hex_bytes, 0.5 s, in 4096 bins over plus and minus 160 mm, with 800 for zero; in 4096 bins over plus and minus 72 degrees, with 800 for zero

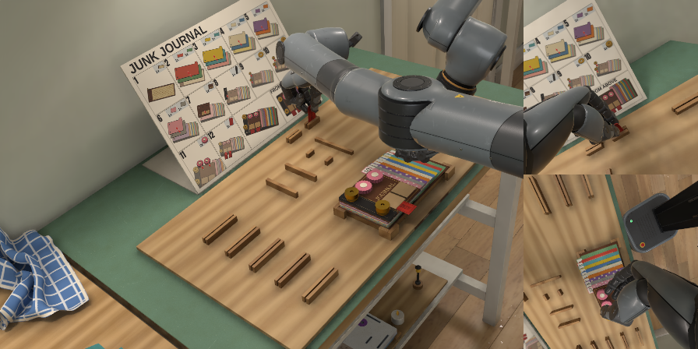R 157 652 900, -87 47 14, 45 88 -12, 21, tips 17 28 124, 25 65 125, 6 65 125, -13 40 67. L 8 716 1164, 12 98 13, 74 0 -67, 0, tips 17 -37 124, 24 -52 125, 6 -53 125, -13 -40 67. Base. Camera 1581, -9 61 79, 99 14 0

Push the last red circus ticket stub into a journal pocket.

800800800800800800C81800800800800800800800800800800800800800800800800800800FFF80B79B7CF7FB8317EC80082F7DE8007F87BD800800800
